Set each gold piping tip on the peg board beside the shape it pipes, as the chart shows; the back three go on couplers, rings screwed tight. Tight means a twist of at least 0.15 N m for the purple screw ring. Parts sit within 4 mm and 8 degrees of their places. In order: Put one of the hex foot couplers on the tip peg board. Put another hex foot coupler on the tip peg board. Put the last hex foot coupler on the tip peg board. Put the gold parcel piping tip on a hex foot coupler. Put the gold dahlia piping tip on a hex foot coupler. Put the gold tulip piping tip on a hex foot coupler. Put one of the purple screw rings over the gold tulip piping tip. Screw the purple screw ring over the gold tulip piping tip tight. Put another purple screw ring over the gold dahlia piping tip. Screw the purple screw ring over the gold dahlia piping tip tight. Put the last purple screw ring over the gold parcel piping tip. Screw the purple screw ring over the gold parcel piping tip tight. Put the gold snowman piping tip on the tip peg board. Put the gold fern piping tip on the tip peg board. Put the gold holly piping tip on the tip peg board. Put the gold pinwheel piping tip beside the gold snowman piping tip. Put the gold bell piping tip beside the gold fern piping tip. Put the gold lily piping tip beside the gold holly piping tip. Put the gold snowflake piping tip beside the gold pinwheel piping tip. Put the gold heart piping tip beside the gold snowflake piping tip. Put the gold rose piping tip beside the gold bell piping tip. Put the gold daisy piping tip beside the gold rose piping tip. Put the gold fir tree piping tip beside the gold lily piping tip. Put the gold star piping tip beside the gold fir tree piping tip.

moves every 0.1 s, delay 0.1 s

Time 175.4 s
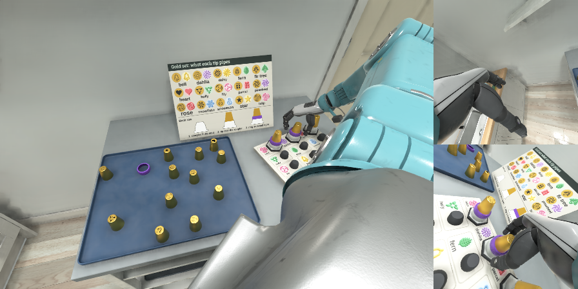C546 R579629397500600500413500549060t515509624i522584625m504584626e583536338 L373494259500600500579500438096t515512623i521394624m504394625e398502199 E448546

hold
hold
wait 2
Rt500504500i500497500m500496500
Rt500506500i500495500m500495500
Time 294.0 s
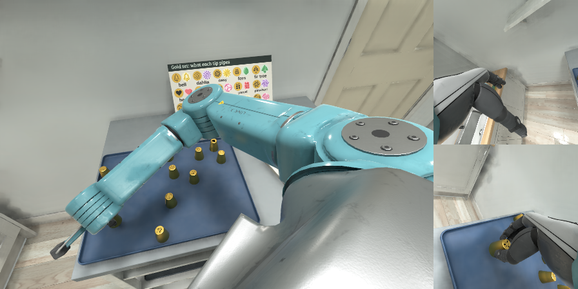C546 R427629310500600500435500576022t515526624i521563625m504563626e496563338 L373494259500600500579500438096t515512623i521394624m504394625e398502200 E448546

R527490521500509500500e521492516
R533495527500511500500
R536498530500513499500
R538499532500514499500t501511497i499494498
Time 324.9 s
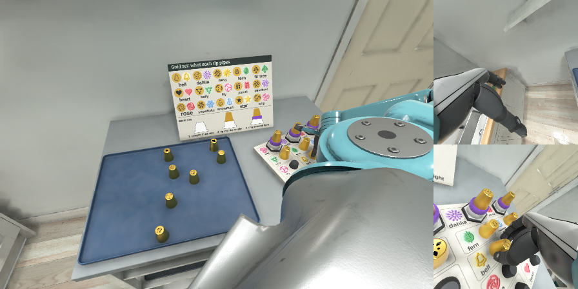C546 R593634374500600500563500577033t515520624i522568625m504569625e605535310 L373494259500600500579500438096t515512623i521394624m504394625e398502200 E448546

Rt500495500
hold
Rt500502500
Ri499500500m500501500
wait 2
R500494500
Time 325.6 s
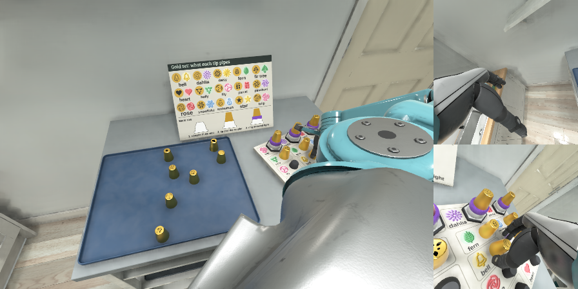C546 R593634374500600500563500577050t515514624i521579625m504579626e605535310 L373494259500600500579500438096t515512623i521394624m504394625e398502200 E448546

R500488500
R499481499e504493489
R499476499
R500472500
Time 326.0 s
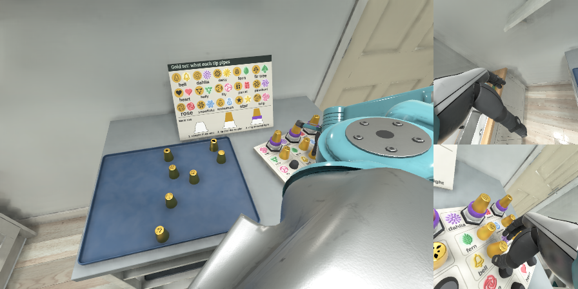C546 R592629374500600500563500577050t515514624i521579625m504579626e606533307 L373494259500600500579500438096t515512623i521394624m504394625e398502200 E448546

R500471500
R497473500
R491476500499498500500
R480483500499496500500
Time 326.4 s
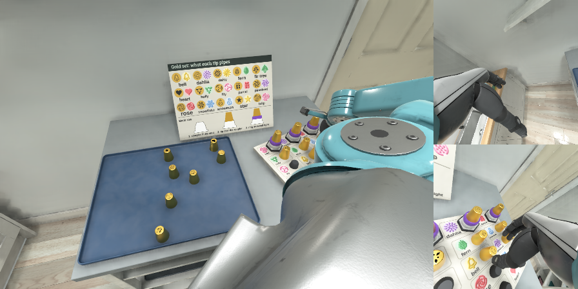C546 R592617373500600500563499577050t515514624i521579625m504579626e608527302 L373494259500600500579500438096t515512623i521394624m504394625e398502200 E448546

R468490499500494500500
R458496499500491500500
R453500499500490500500e495509517
R451503498500490500500
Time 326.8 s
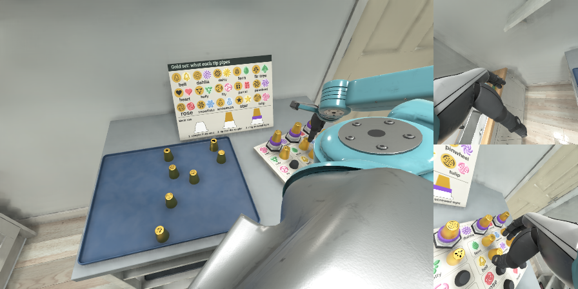C546 R577612373501600500555500584050t515514624i521579625m504579626e606527307 L373494259500600500579500438096t515512623i521394624m504394625e398502200 E448546

R450504498500489501500
R450504497500489501500
R450504496500489500500
R450505495500489500500
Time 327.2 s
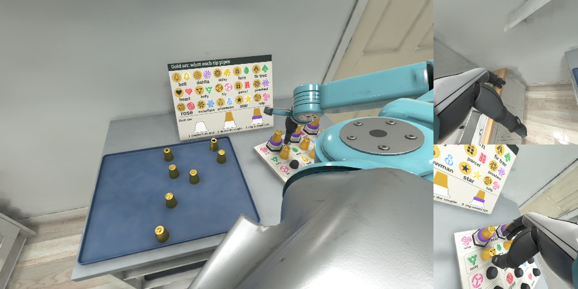C546 R556613372500600500541500591050t515514624i521579625m504579626e601531318 L373494259500600500579500438096t515512623i521394624m504394625e398502200 E448546

R450506493500489500500
R450506490500489500500
R450506487500489500500
R451506484499489500500
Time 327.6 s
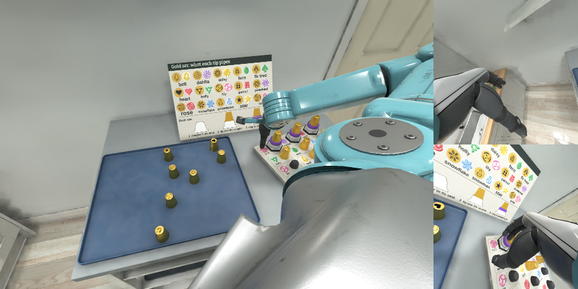C546 R537615369500600500527500596050t515514624i521579625m504579626e594535328 L373494259500600500579500438096t515512623i521394624m504394625e398502200 E448546

R452507483499489500500
R453507481500489501500
R454507478500489501500
R455507476500489500500
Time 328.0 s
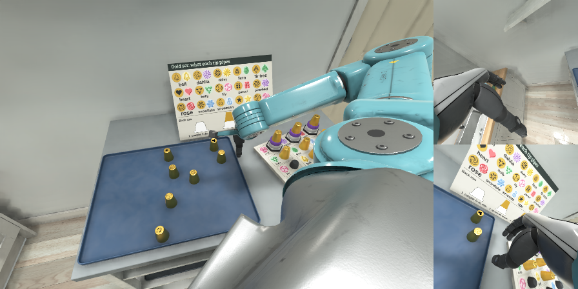C546 R516618362500600500511500599050t515514624i521579625m504579626e581542340 L373494259500600500579500438096t515512623i521394624m504394625e398502200 E448546

R456508476500489500500e458515520
R457507475500489500500
R458505474500489500500
R458505472500489500500
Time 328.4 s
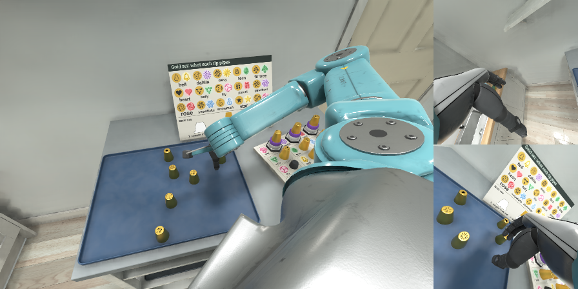C546 R497621352500600500495500600050t515514624i521579625m504579626e564549349 L373494259500600500579500438096t515512623i521394624m504394625e398502200 E448546

R457504471500490500500
R458503469500490500500e452513505
R460503469499489501500
R465504472500490501500
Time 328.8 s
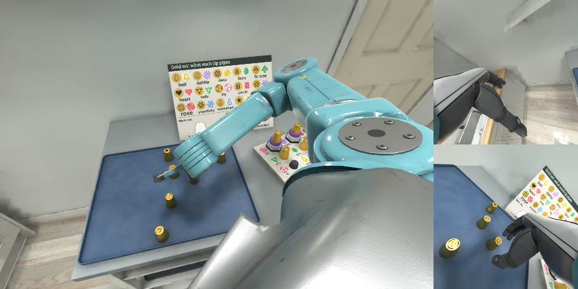C546 R477623338501600500478500597050t515514624i521579625m504579626e539557352 L373494259500600500579500438096t515512623i521394624m504394625e398503199 E448546

R471506475500492500500e464510497
R477507480500494500500
R482509485500495500500
R489514492
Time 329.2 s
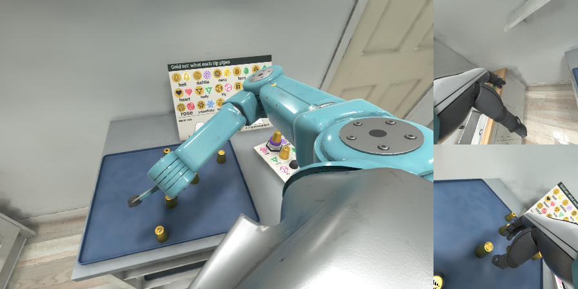C546 R466625329501600500468500595050t515514624i521579625m504579626e528560351 L373494259500600500579500438096t515512623i521394624m504394625e398502200 E448546

R496519497
R499519499
R500516500
R501513500
